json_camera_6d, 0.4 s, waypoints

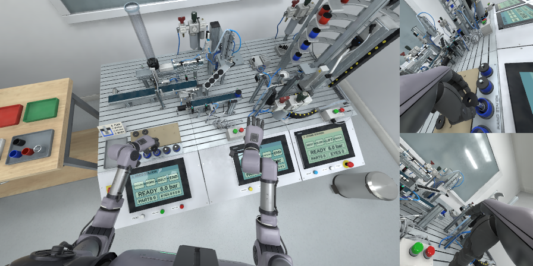R 256 -17 731, 27 -20 94, 11 -96 -24, 96, tips 15 -12 123, 26 105 124, 5 106 125, -16 106 122, -40 102 103. L -274 89 830, 1 34 94, -67 70 -24, 31, tips 15 -24 124, 23 -70 125, 5 -69 125, -12 -42 56, -28 -39 52. Base. Camera 886, 0 -36 -93
{"right": {"position": [0.256, -0.017, 0.731], "rotation": [-0.957, -0.165, 0.238, 0.107, -0.965, -0.241], "gripper": 0.096, "thumb": [0.015, -0.012, 0.123], "index": [0.026, 0.105, 0.124], "middle": [0.005, 0.106, 0.125], "ring": [-0.016, 0.106, 0.122], "little": [-0.040, 0.102, 0.103]}, "left": {"position": [-0.274, 0.089, 0.830], "rotation": [0.743, 0.626, -0.236, -0.669, 0.703, -0.242], "gripper": 0.031, "thumb": [0.015, -0.024, 0.124], "index": [0.023, -0.070, 0.125], "middle": [0.005, -0.069, 0.125], "ring": [-0.012, -0.042, 0.056], "little": [-0.028, -0.039, 0.052]}, "base": [0.000, 0.000, 0.000]}

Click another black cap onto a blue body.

{"right": {"position": [0.255, -0.018, 0.731], "rotation": [-0.957, -0.166, 0.239, 0.107, -0.964, -0.242], "gripper": 0.096, "thumb": [0.015, -0.012, 0.123], "index": [0.026, 0.105, 0.124], "middle": [0.005, 0.106, 0.125], "ring": [-0.016, 0.106, 0.122], "little": [-0.040, 0.102, 0.103]}, "left": {"position": [-0.271, 0.102, 0.828], "rotation": [0.743, 0.625, -0.241, -0.669, 0.703, -0.242], "gripper": 0.017, "thumb": [0.017, -0.037, 0.121], "index": [0.022, -0.062, 0.123], "middle": [0.005, -0.064, 0.123], "ring": [-0.012, -0.043, 0.056], "little": [-0.027, -0.040, 0.051]}, "base": [0.000, 0.000, 0.000]}
